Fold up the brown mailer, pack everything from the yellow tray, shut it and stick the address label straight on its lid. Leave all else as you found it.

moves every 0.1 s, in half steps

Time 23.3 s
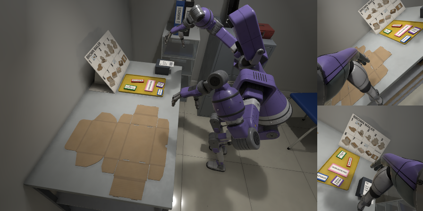C545 R533623517500600500405500531096t515488623i521606624m504606625r487607622e604609559 L543648402500600500595500469096t515512623i521394624m504394625r487393622e602650354

hold
B500501500
B500504501
B500508503
B500511504
B500515505
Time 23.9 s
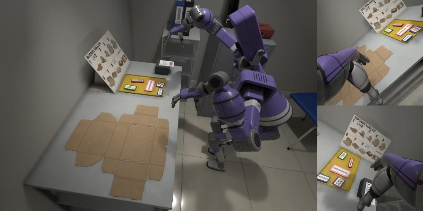C545 R532623514500600500405500530096t515488623i521606624m504606625r487607622e602609556 L542648399500600500595500470096t515512623i521394624m504394625r487393622e602650351

B500519506
B501523507
B501526508
B500528509
B500531510
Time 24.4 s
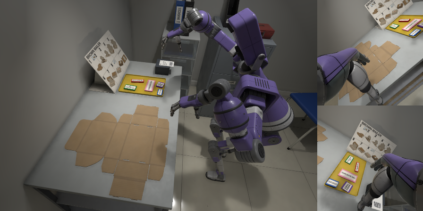C545 R526624499500600500404500528096t515488623i521606624m504606625r487607622e596609543 L540648384500600500596500472096t515512623i521394624m504394625r487393622e601650338

B500534511
B500536512
B500537512
B501538512
B501539513
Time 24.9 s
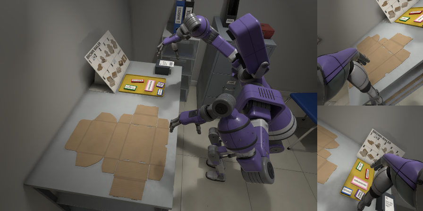C545 R520623475500600500403500524096t515488623i521606624m504606625r487607622e587609521 L538648361500600500597500476096t515512623i521394624m504394625r487393622e601650317

B500540513
B500541513
B500540513
B500539513
B500539513
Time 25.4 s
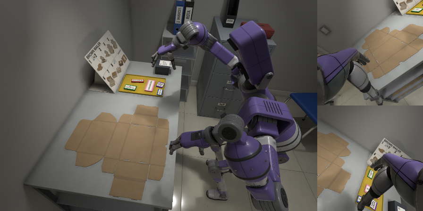C545 R513624448500600500402500519096t515488623i521606624m504606625r487607622e578609498 L537648335500600500598500481096t515512623i521394624m504394625r487393622e602650294

B501538512
B501536512
B500533511
B500531510
B500529509
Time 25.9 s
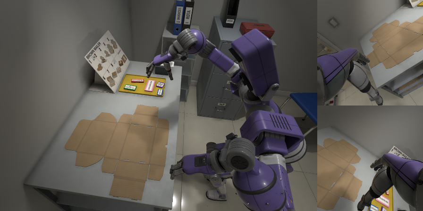C545 R508624424500600500401500515096t515488623i521606624m504606625r487607622e571609476 L536648312500600500599500485096t515512623i521394624m504394625r487393622e603650274

B500526508
B500523508
B501519506
B501515505
B500512504
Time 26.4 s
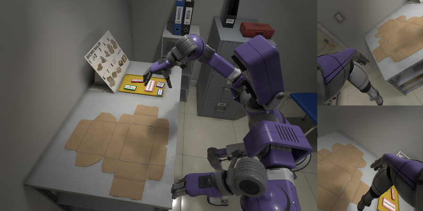C545 R505623409500600500401500512096t515488623i521606624m504606625r487607622e567609463 L537648298500600500599500488096t515512623i521394624m504394625r487393622e604650262

B500508503
hold
hold
hold
hold
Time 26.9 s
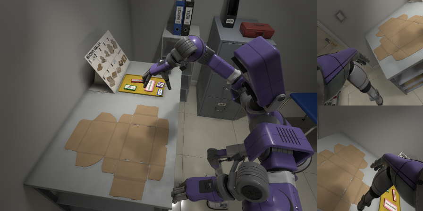C545 R505624407500600500401500512096t515488623i521606624m504606625r487607622e566609461 L537648296500600500599500488096t515512623i521394624m504394625r487393622e605650259

hold
hold
hold
R500498500 L500498500
R502490499e502492499 L500492500e500492500
R502476499e504478499 L502478499e502480499
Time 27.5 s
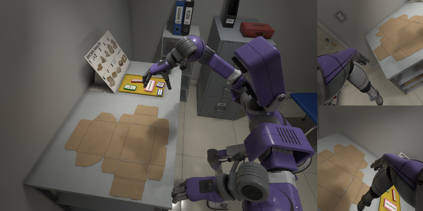C545 R505623407500600500401500512096t515488623i521606624m504606625r487607622e567608461 L537647296500600500599500488096t515512623i521394624m504394625r487393622e605649259

R502462499e506464498 L502464499e504464499
R502452499e507454496 L502452499e504452499
R500444500501500502500e509450494 L500444500501500502500e506442498
R500444500e508450492 L500442500e508438498
R500450500e507454494 L500450500e506444498
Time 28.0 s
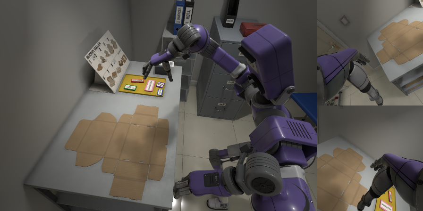C545 R505610406499600500401499512096t515488623i521606624m504606625r487607622e568596459 L537634296499600500599501488096t515512623i521394624m504394625r487393622e606636259

R500452500e507452494 L500452500e504446499
R500454500e507454496 L500454500e504450499
R500458500e507456496 L500458500e506452498
R500458500e505458497 L500460500e506452498
R500456500e507456496 L500456500e506450498
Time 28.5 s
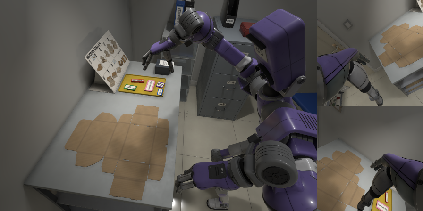C545 R505598406499600500401499512096t515488623i521606624m504606625r487607622e570585458 L537623296499600500599501488096t515512623i521394624m504394625r487393622e608622259

R500456500e507456496 L500456500e506450498
R500462500e505460497 L500460500e506452498
R498466501e506460498 L498466501e506456500
R498474501e506462500 L498472501e504464501
R496488501499500498500e502478501 L498486501499500498500e500480500
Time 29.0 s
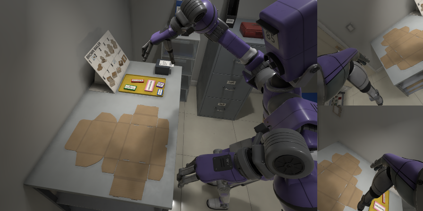C545 R505588406499600500401499512096t515488623i521606624m504606625r487607622e572574457 L537612296499600500599501488096t515512623i521394624m504394625r487393622e609610258

R498500501 Le498496501
hold
L500500500
hold
hold
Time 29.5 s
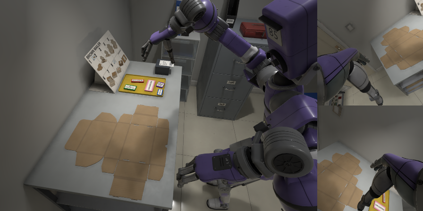C545 R505588406500600500401500512096t515488623i521606624m504606625r487607622e572573457 L537612296500600500599500488096t515512623i521394624m504394625r487393622e609610259

hold
R500502494496500499500
R502508483486500495500
R502514468475502492500e496508501
R503516456466502490500e497510503
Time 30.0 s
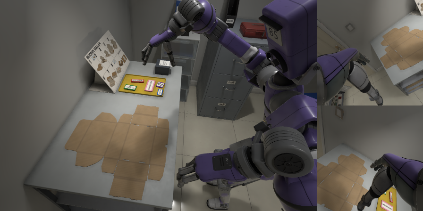C545 R505590401504599488401505512096t515488623i521606624m504606625r487607622e571574457 L537612296500600500599500488096t515512623i521394624m504394625r487393622e609610259

R506518445457504484500e492518502
R511518431447506479500e490526503
R515510422437510473500e488528501
R518502417429514465500e489534505
R519490414420518455500e489538507
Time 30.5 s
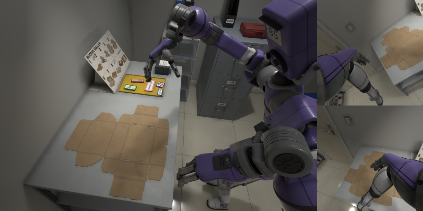C545 R510592380522576438407535510096t515488623i521606624m504606625r487607622e569581458 L537612296500600500599500488096t515512623i521394624m504394625r487393622e609610259

R520476418413522444500e490540509
R516458426410526432500e489546507
R509440438405528419500e487550505
R495426456404528407500e488552503
R475424482402528393500e491560506
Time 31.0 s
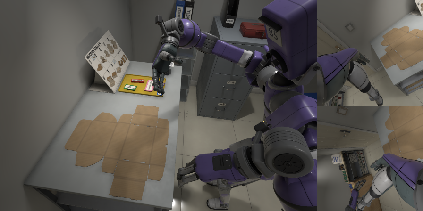C545 R511575363522485404451584476096t515488623i521606624m504606625r487607622e566592459 L537612296500600500599500488096t515512623i521394624m504394625r487393622e609610259

R456422505402526383500e493560506
R434434534403520372500e495564505
R414450557400514361500e497566503
R396478578398508355500e499568502
R386510594396502353500e503566505
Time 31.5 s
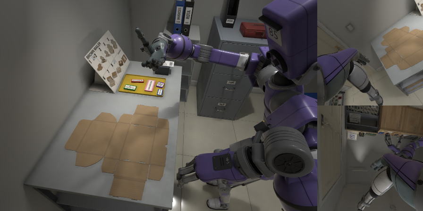C545 R488560377446431451531538413096t515488623i521606624m504606625r487607622e565608460 L537612296500600500599500488096t515512623i521394624m504394625r487393622e609610259

R382548603393496352500e508568506
R386582602392490352500e509568502
R399612596389486359500e513566501
R414638584386484364500
R434656573385484369500
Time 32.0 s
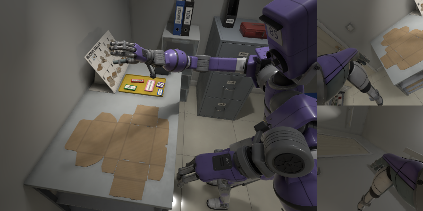C545 R460589402404510475506416445096t515488623i521606624m504606625r487607622e567624461 L537612296500600500599500488096t515512623i521394624m504394625r487393622e609610259

R455668557386486372500
R475668546390490380500
R491672544395496383500
R503666551413506394500
R515654556437510407500
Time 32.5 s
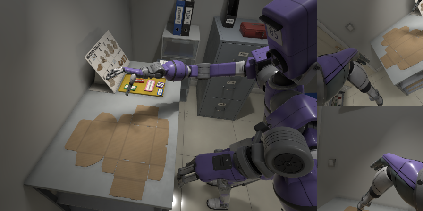C545 R458634414443554438422442522096t515488623i521606624m504606625r487607622e573638462 L537612296500600500599500488096t515512623i521394624m504394625r487393622e609610259

R524638554454510419500
R532616545465508430500e519528511
R538598536470506442500e518528508
R542586526472504447500e518524508
R540564521476502457500e514516507
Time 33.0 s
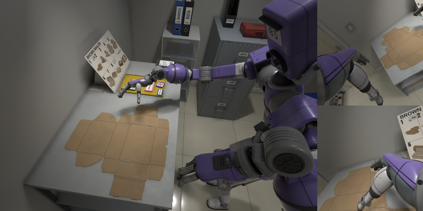C545 R468662423471556422407502536096t515488623i521606624m504606625r487607622e578645465 L537612296500600500599500488096t515512623i521394624m504394625r487393622e609610259

R537554515482500463500
R528538511487500472500
R522528507488500478500
R513516503493500487500
hold
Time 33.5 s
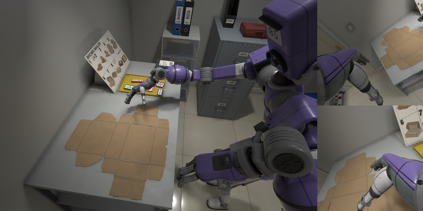C545 R475669425482552417409524535096t515488623i521606624m504606625r487607622e581648466 L537612296500600500599500488096t515512623i521394624m504394625r487393622e609610259

hold
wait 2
L495500495502498501500
L482502488507494504500
R500500500 L470504479515488509500
L455508470520482513500
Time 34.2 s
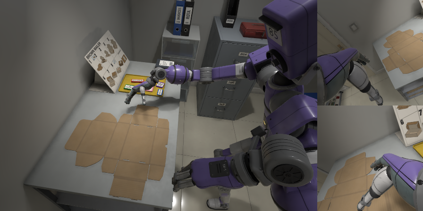C545 R475669425482552417409524535096t515488623i521606624m504606625r487607622e581647466 L532613293495600507600505494096t515512623i521394624m504394625r487393622e608613259

L443514463526476514500e475564515
L431524458531470515500e468572521
L420536453533466516500e459582531
L411552453536464513500e456582538
L405564461536464511500e449582550
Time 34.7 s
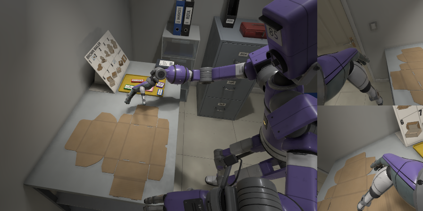C545 R475669425482552417409524535096t515488623i521606624m504606625r487607622e581647466 L512621283479592532596514525096t515512623i521394624m504394625r487393622e600631265

L398582473537464507500e440584563
L393596493536466503500e433582577
L393606517532468498500e430572588
L392612545530472494500e429562599
L396608570523476492500e432548604
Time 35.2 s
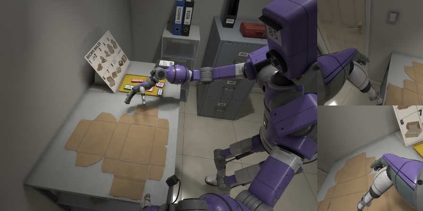C545 R475669425482552417409524535096t515488623i521606624m504606625r487607622e581648466 L484647287469580551585500552096t515512623i521394624m504394625r487393622e583649285

L404604593518482491500e435536608
L414592613512488491500e441524608
L425578627508492490500e447514607
L437562632504496491500e454506601
L448548627502500491500e462498592
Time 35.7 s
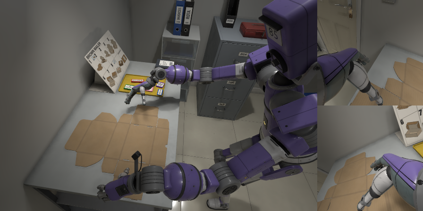C545 R475670425482552417409524535096t515488623i521606624m504606625r487607622e581647466 L465667317472578557581487558096t515512623i521394624m504394625r487393622e568655313

L460536616498502494500e471494580
L472522600497502497500e480492565
L481514577498502499500e486494549
L488508551499502498500e490496534
L494504526e496498517
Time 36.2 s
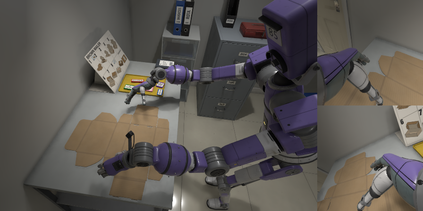C545 R475670425482552417409524535096t515488623i521606624m504606625r487607622e581648466 L459672338476579556581485556096t515512623i521394624m504394625r487393622e563653328

hold
hold
hold
hold
R501532498 L503532505e511512487
R503562497 L506564509e521522476
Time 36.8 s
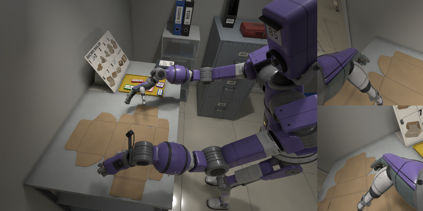C545 R475671425482552417409523535096t515488623i521606624m504606625r487607622e581648465 L459674339475579556581485556096t515512623i521394624m504394625r487393622e564653328

R505574495 L510578508500504500500e522524474
R500558494500500500500 L510560508501508502500e517518485
R503548495 L513548501500512500500e513512488
R505536497500498500500 L516536498500520500500
R518520491500486500500 L530518494500538500500
